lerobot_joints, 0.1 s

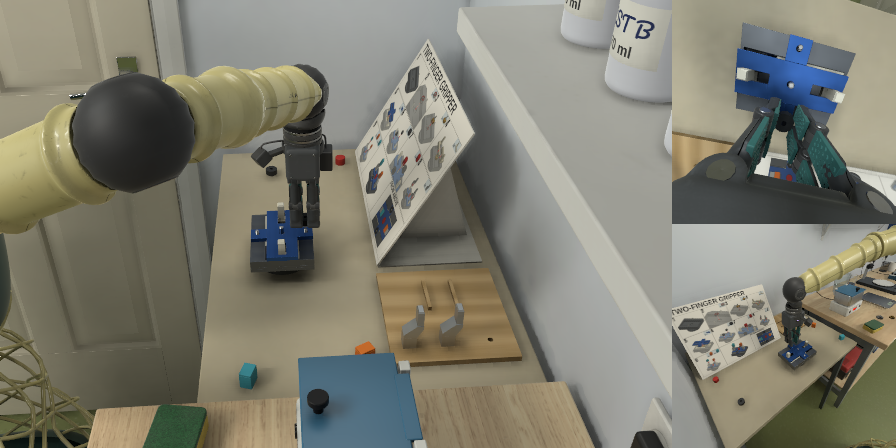R joints 121 25 59 103 -65 -69 -104, 711 -8 50, 0 0 -100, 17 99 0, 20. Torso joints 555. Camera 578 -1078 774, 14 81 -57, 98 -18 0
{"j1.pos": 121.0, "j2.pos": 24.6, "j3.pos": 59.2, "j4.pos": 103.0, "j5.pos": -64.7, "j6.pos": -69.3, "j7.pos": -104.4, "grip.pos": 18, "t1.pos": 555.0}

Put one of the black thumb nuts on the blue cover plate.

{"j1.pos": 120.7, "j2.pos": 24.5, "j3.pos": 58.8, "j4.pos": 103.1, "j5.pos": -65.0, "j6.pos": -68.8, "j7.pos": -104.3, "grip.pos": 1, "t1.pos": 555.0}
